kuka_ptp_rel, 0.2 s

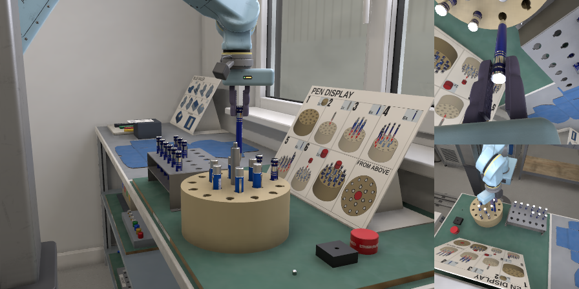R joints 65 30 -19 93 -8 70 -76, 173 -513 246, 0 0 -100, 49 87 0, 14. Torso joints 525. Camera -627 -163 350, 92 -35 -20, -36 -93 0

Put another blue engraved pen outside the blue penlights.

PTP_REL {A1 0.07, A2 0.35, A3 0.09, A4 0.40, A5 0.46, A6 -0.88, A7 0.14}
GRIP(8.9)
